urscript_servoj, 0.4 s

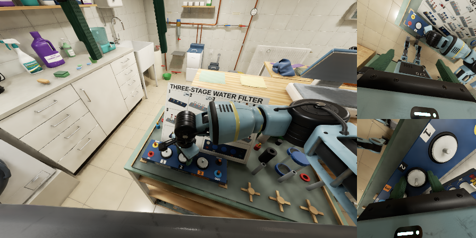R joints 103 14 -102 102 -97 78 -40, 404 -6 906, 0 0 -100, 78 62 0, 55. L joints 138 25 -72 89 125 -115 85, 380 103 1335, -4 -8 -100, 12 -99 7, 110. Torso joints 471. Base. Head 3 45. Camera 151 4 1394, 71 4 -71, 5 -100 0
servoj([1.8032, 0.2477, -1.7744, 1.7744, -1.6938, 1.3699, -0.6940]) # right
rq_move(127) # right
servoj([2.4170, 0.4382, -1.2513, 1.5474, 2.1812, -2.0103, 1.4810]) # left
rq_move(0) # left
set_torso([0.471])
set_base([0.000, 0.000, 0.0000])
set_head([0.0524, 0.7844])

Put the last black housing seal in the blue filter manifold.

servoj([1.8021, 0.2475, -1.7755, 1.7737, -1.6953, 1.3686, -0.6939]) # right
rq_move(99) # right
set_base([0.000, 0.000, -0.0005])
